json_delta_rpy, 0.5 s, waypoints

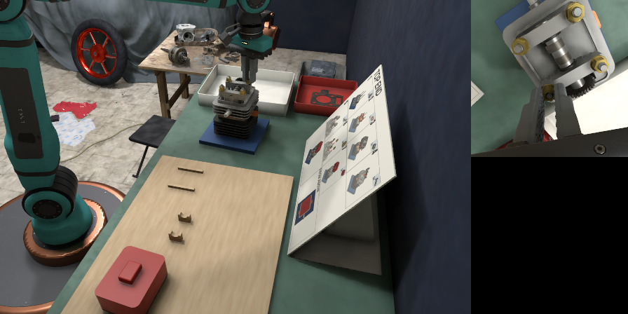R 675 71 962, 0 0 -100, -74 67 0, 12. Camera 543 -861 1442, 8 77 -63, 100 -10 0

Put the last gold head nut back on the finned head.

{"arm": {"position": {"x": 0.0, "y": 0.0, "z": -2.0}, "rotation": {"roll": -0.1, "pitch": -0.1, "yaw": -70.4}, "grip": 0.06}}
